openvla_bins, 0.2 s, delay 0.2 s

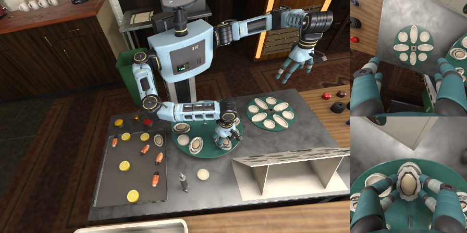R 236 113 835, 15 63 76, -82 51 -25, 38, tips 19 -27 130, 19 27 131, -19 27 131, -19 -27 131. L 529 -194 775, 15 62 77, -91 39 -14, 112, tips 19 66 131, 19 -66 131, -19 -66 131, -19 66 131. Base. Camera 824, -15 -63 -77

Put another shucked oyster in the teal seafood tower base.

128 128 128 128 128 128 53 128 128 128 128 128 128 128 128 128 128 128 128 128 128 128 128 128 128 255 128 128 128 128 128 128 128 128 128 128 128 128 128 128 128
